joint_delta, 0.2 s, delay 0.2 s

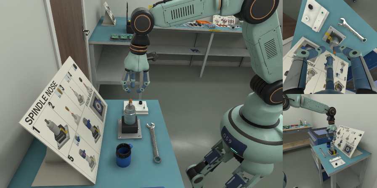R joints 18 22 77 2 69 -96, 524 -172 198, 5 -3 -100, 22 97 -2, 28, tips 0 -22 146, 19 11 146, -19 11 146. Torso joints 254. Camera 735 379 553, -34 -77 -54, -93 37 7

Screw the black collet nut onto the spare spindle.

R605488546531493209501t500499500i501500500m500500500
